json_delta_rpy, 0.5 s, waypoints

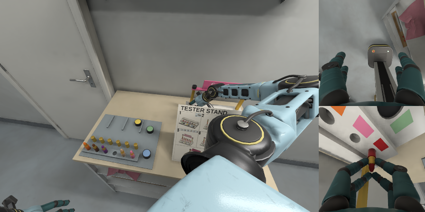R 305 -656 94, 47 -16 -87, 24 97 -5, 10, tips 19 -13 131, 19 13 131, -19 7 130, -19 -7 130. L 383 149 119, 0 0 -100, 0 -100 0, 112, tips 19 66 131, 19 -66 131, -19 -66 131, -19 66 131. Base. Head -50 45. Camera 104 -65 665, 45 -55 -70, -77 -64 0

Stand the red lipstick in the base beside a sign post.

{"right": {"position": {"x": 0.0, "y": 0.1, "z": -0.2}, "grip": 0.18, "thumb": {"thumb_x": 0.0, "thumb_y": -7.7, "thumb_z": 0.1}, "index": {"index_x": 0.0, "index_y": 7.5, "index_z": 0.2}, "middle": {"middle_x": 0.0, "middle_y": 9.0, "middle_z": 0.7}, "ring": {"ring_x": 0.0, "ring_y": -8.5, "ring_z": 0.6}}, "base": {"forward": 0.1, "left": 0.1, "turn_left": 0.0}}
